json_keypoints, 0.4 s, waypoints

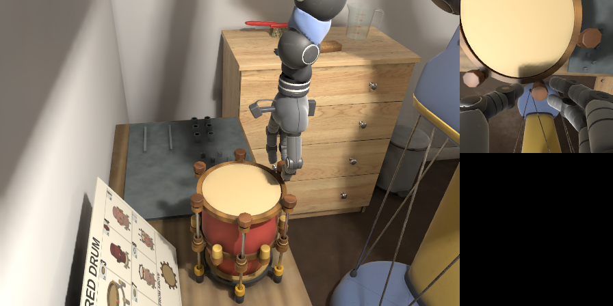R 619 44 277, 0 0 -100, -6 -100 0, 38, tips 0 -31 177, 15 30 178, -15 29 178. Base. Camera 889 672 782, -19 -79 -58, -98 21 3
{"arm": {"points": [619.4, 44.6, 397.2, 620.9, 73.0, 277.1, 617.5, 15.1, 277.3], "thumb": [0.0, -31.1, 176.6], "index": [15.2, 29.5, 177.8], "middle": [-15.2, 29.2, 177.9]}, "base": [0.0, 0.0, 0.000]}

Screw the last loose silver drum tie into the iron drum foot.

{"arm": {"points": [615.7, 44.6, 397.2, 596.1, 65.3, 277.1, 635.7, 23.4, 277.3], "thumb": [0.0, -31.4, 176.6], "index": [15.2, 30.4, 178.7], "middle": [-15.2, 28.6, 177.9]}, "base": [0.0, -0.1, -0.001]}
